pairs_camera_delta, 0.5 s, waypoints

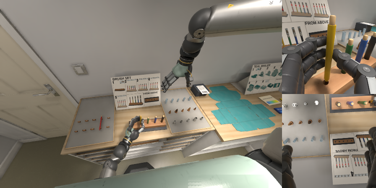R 202 -45 541, 0 67 74, -99 10 -9, 126, tips 0 -75 145, 23 74 147, 0 74 147, -23 74 147. L -4 187 679, 50 -65 57, 87 37 -33, 4, tips 0 12 145, 23 -10 146, 0 -10 146, -23 -10 146. Base. Head -8 48. Camera 750, 0 -67 -75

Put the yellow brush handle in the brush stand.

R: position x=+0 y=+0 z=+0 | L: position x=+0 y=+2 z=+8 grip=-4 thumb thumb_x=+0 thumb_y=-11 thumb_z=-4 index index_x=+0 index_y=+5 index_z=-2 middle middle_x=+0 middle_y=+8 middle_z=-3 ring ring_x=+0 ring_y=+5 ring_z=-2 | base forward=+0 left=+0 turn_left=+0.0
